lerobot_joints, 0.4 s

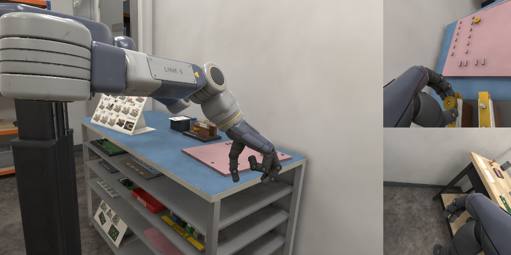R joints 65 97 -94 113 64 -60 58, 493 -240 175, 1 0 -100, 100 0 1, 49, tips 15 14 125, 24 79 126, 6 78 125, -10 40 66, -21 40 60. L joints 46 65 38 45 4 -99 -82, 460 625 113, 2 0 -100, -95 30 -2, 19, tips 16 -29 124, 24 -63 125, 7 -64 126, -10 -41 57, -22 -41 52. Torso joints 620. Base. Camera 366 -797 428, -2 97 -25, 100 3 4
{"right_j1.pos": 64.8, "right_j2.pos": 97.3, "right_j3.pos": -94.4, "right_j4.pos": 112.9, "right_j5.pos": 63.7, "right_j6.pos": -60.0, "right_j7.pos": 57.8, "right_grip.pos": 51, "right_thumb_x.pos": 15.0, "right_thumb_y.pos": 14.4, "right_thumb_z.pos": 124.5, "right_index_x.pos": 23.9, "right_index_y.pos": 78.7, "right_index_z.pos": 125.6, "right_middle_x.pos": 5.9, "right_middle_y.pos": 78.4, "right_middle_z.pos": 125.4, "right_ring_x.pos": -10.2, "right_ring_y.pos": 39.8, "right_ring_z.pos": 66.5, "right_little_x.pos": -21.2, "right_little_y.pos": 39.6, "right_little_z.pos": 59.7, "left_j1.pos": 46.3, "left_j2.pos": 65.3, "left_j3.pos": 37.7, "left_j4.pos": 44.7, "left_j5.pos": 4.1, "left_j6.pos": -99.2, "left_j7.pos": -82.5, "left_grip.pos": 20, "left_thumb_x.pos": 16.2, "left_thumb_y.pos": -29.4, "left_thumb_z.pos": 124.2, "left_index_x.pos": 24.1, "left_index_y.pos": -63.0, "left_index_z.pos": 124.9, "left_middle_x.pos": 6.8, "left_middle_y.pos": -64.0, "left_middle_z.pos": 125.6, "left_ring_x.pos": -9.8, "left_ring_y.pos": -41.1, "left_ring_z.pos": 57.4, "left_little_x.pos": -21.6, "left_little_y.pos": -40.9, "left_little_z.pos": 52.3, "t1.pos": 619.9, "forward.pos": 0.0, "left.pos": 0.0, "turn_left.pos": 0.0}

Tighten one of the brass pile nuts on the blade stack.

{"right_j1.pos": 64.8, "right_j2.pos": 97.3, "right_j3.pos": -94.4, "right_j4.pos": 112.9, "right_j5.pos": 63.7, "right_j6.pos": -60.0, "right_j7.pos": 57.8, "right_grip.pos": 51, "right_thumb_x.pos": 15.1, "right_thumb_y.pos": 14.2, "right_thumb_z.pos": 124.5, "right_index_x.pos": 23.9, "right_index_y.pos": 78.7, "right_index_z.pos": 125.5, "right_middle_x.pos": 5.8, "right_middle_y.pos": 77.5, "right_middle_z.pos": 125.4, "right_ring_x.pos": -10.3, "right_ring_y.pos": 39.9, "right_ring_z.pos": 66.4, "right_little_x.pos": -21.7, "right_little_y.pos": 39.6, "right_little_z.pos": 59.1, "left_j1.pos": 34.6, "left_j2.pos": 55.1, "left_j3.pos": 41.0, "left_j4.pos": 67.8, "left_j5.pos": -4.2, "left_j6.pos": -88.3, "left_j7.pos": -51.4, "left_grip.pos": 28, "left_thumb_x.pos": 16.9, "left_thumb_y.pos": -24.5, "left_thumb_z.pos": 124.3, "left_index_x.pos": 24.4, "left_index_y.pos": -68.5, "left_index_z.pos": 125.1, "left_middle_x.pos": 6.9, "left_middle_y.pos": -69.4, "left_middle_z.pos": 125.5, "left_ring_x.pos": -9.9, "left_ring_y.pos": -41.2, "left_ring_z.pos": 57.8, "left_little_x.pos": -21.6, "left_little_y.pos": -39.7, "left_little_z.pos": 53.4, "t1.pos": 619.9, "forward.pos": -0.1, "left.pos": 0.1, "turn_left.pos": 0.0}
